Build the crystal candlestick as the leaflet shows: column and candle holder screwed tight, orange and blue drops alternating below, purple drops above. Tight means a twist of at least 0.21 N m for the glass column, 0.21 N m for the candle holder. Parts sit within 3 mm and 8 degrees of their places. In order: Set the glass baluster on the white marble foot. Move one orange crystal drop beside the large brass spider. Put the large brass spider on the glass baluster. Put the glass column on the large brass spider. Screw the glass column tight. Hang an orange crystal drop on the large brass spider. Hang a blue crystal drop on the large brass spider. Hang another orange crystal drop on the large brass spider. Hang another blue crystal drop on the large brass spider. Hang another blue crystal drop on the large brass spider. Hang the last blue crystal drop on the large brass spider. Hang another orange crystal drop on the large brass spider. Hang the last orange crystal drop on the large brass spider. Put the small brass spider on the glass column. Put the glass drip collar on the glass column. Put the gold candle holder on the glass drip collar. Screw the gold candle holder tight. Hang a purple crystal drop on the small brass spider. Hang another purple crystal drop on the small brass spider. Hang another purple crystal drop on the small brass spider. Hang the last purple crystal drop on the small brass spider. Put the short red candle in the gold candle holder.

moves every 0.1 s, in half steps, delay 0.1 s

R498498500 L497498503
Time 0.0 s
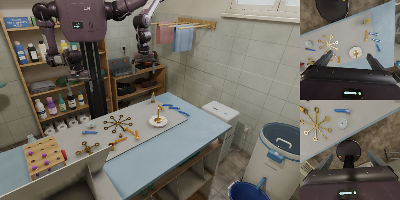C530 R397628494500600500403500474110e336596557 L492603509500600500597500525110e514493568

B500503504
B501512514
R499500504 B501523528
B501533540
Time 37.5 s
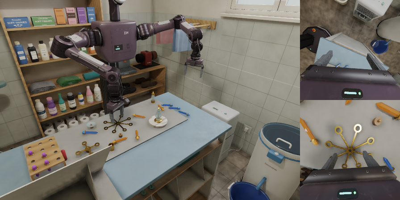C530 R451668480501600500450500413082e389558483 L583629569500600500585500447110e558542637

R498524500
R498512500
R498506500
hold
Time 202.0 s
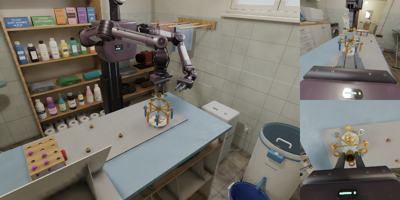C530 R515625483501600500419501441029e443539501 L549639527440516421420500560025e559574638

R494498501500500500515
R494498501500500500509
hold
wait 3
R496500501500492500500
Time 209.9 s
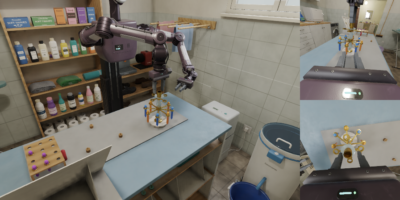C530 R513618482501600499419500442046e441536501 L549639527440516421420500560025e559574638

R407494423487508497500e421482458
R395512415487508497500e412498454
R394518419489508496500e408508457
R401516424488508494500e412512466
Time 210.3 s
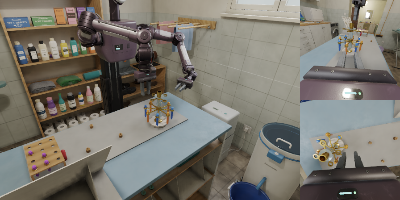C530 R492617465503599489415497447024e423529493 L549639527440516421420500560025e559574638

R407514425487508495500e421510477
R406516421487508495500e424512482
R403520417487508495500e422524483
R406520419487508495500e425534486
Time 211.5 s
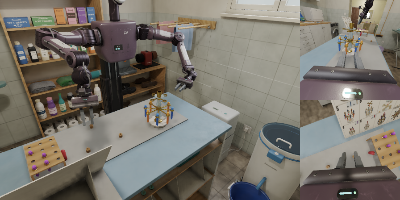C530 R428629413511591460407496464024e368548489 L549639527440516421420500560025e559574638

R402514422486508493500
R402512422486508493500
R403514424488506492500
R416524435488506494500
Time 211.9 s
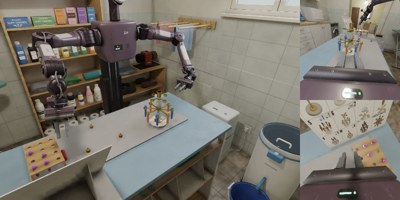C530 R406633395513586451405498470024e360553492 L549639527440516421420500560025e559574638

R433532448488506494500
R460532466493504495500
R480526482495502497500
R494518493
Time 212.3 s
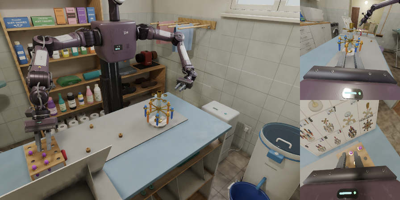C530 R393640385515583446404500474024e360558492 L548639527440516421420500560025e559574638

R500510500
hold
hold
R501498504
hold
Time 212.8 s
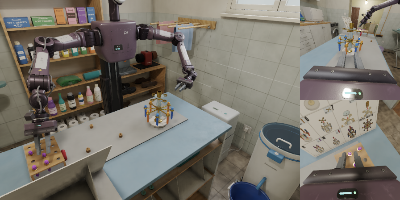C530 R392643384515582445403500474024e361559491 L549639527440516421420500560025e559574638

hold
hold
R503496503
R505496505
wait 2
R498498502
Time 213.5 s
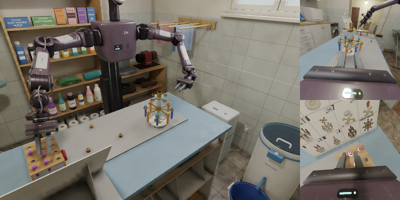C530 R393643384515582445403500474024e362559491 L549639527440516421420500560025e559574638

R500506500
R501516496
R502526491
R504532489
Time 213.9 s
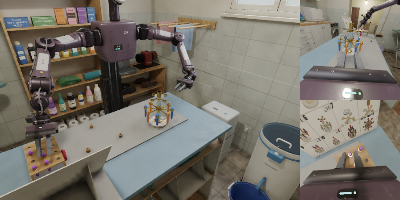C530 R393645383515582445403500474024e363560490 L549639527440516421420500560025e559574638

R502528491
R501518496
R500510500
R499504504
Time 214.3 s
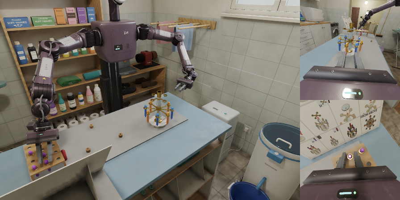C530 R393652381515582445404500474024e368563488 L549639527440516421420500560025e559574638

R499500504
hold
hold
R498498502500502500483
hold
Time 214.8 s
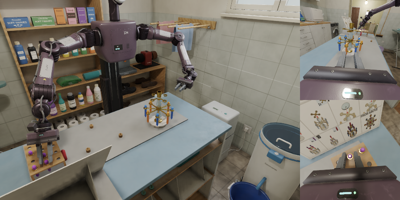C530 R393652381515582445403500474024e369564488 L549639527440516421420500560025e559574638

hold
hold
hold
hold
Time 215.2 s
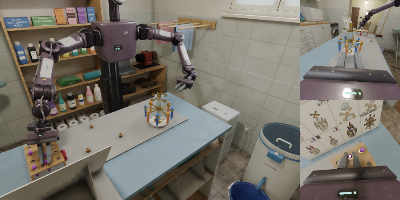C530 R393652381515582445403500475014e369564488 L549639527440516421420500560025e559574638

R501494504
R501484504
R501470504
R499454504
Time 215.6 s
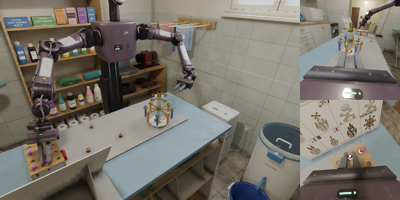C530 R393650381514582445403500475014e368563488 L549639527440516421420500560025e559574638

R497444507e490474502
R499448504e496476499
R498462502
R502476502
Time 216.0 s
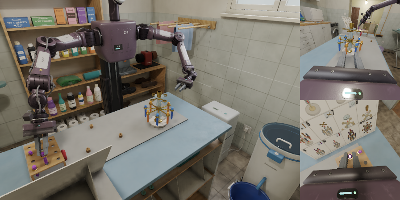C530 R393640381515582445403500475014e365559490 L549639527440516421420500560025e559574638

R502486502
R500492502
hold
hold
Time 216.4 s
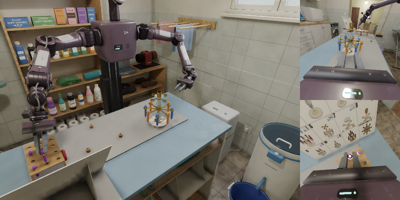C530 R393638381514582445403500475014e365557490 L549639527440516421420500560025e559574638

hold
R506486509500496500500
R516474517500492500500
R530460532502486502500
R548450551505478503500
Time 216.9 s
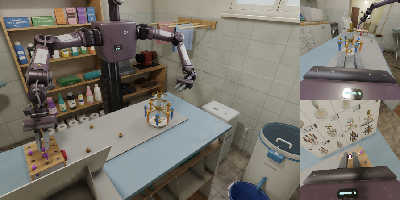C530 R396634383517582446404500470014e363556491 L549639527440516421420500560025e559574638

R571456568505474503500
R590468580507472503500e493482506
R595476585507470503500
R595476585505468503500
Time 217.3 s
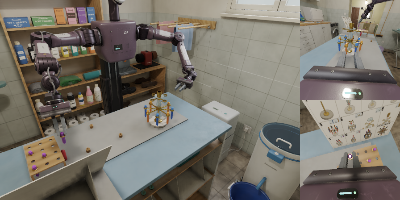C530 R413626398525585453412499452014e358553494 L548639527440516421420500560025e559574638

R597480583505468503500
R599482582504468501500
R599480582504468499500e524482488
R596474581504470499500
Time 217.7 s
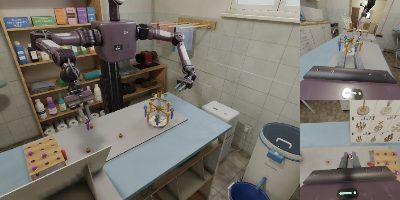C530 R435622415534587463427500432014e358551494 L549639527440516421420500560025e559574638

R595470583502470500500
R593472586502468498500
R592472588502468498500
R592472590502468498500e536476488
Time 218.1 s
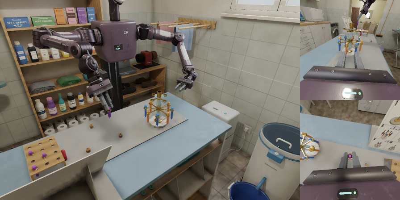C530 R457616433542587473445501417014e363548491 L549639527440516421420500560025e559574638

R594474591499470496500
R599474592499470494500
R601474592499470494500
R598472587499470494500e562480486
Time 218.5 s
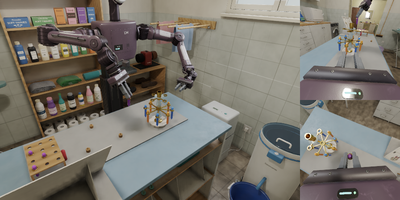C530 R479611453550585484466502406014e372544488 L549639527440516421420500560025e559574638

R593474584499468494500e565478489
R590478580498470492500e566484491
R573494570498474492500e556494493
R556510555498476492500
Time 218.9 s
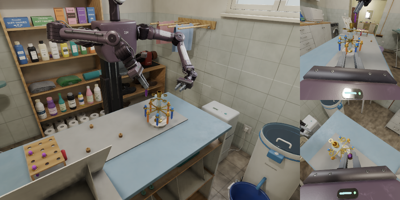C530 R500606471556583495489501401014e385540486 L549639527440516421420500560025e559574638

R532518534499482494500
R516518515499490496500
R503514505499496496500
R498508502
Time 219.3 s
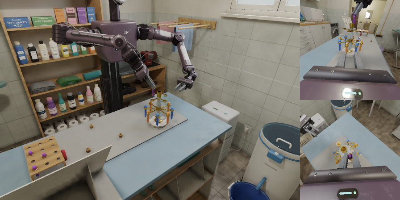C530 R508610477559581501500501400014e392541485 L549639527440516421420500560025e559574638

hold
hold
hold
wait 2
R494500499
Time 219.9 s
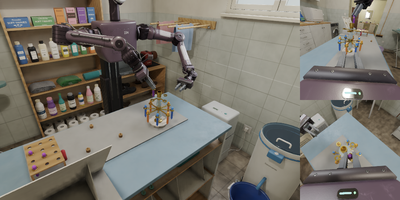C530 R508611477560580500500500400014e392542484 L549639527440516421420500560025e559574638

hold
hold
R496498501
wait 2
R496506499500500502500
